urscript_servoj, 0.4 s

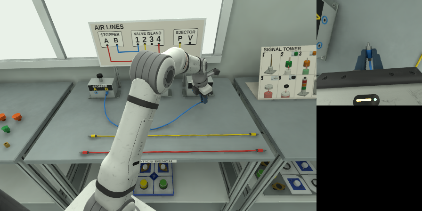R joints 1 34 84 -13 48 42, 714 -51 82, 25 -17 -95, -58 -82 0, 13. Torso joints 370. Base. Camera -15 -224 648, 65 41 -64, 51 -86 -4
servoj([0.0201, 0.5853, 1.4692, -0.2295, 0.8385, 0.7307])
rq_move(224)
set_torso([0.370])
set_base([0.000, 0.000, 0.0000])

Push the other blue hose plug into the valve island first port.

servoj([-0.1214, 0.4722, 1.6525, -0.1857, 0.7448, 0.5531])
rq_move(254)
set_base([0.000, 0.000, 0.0007])
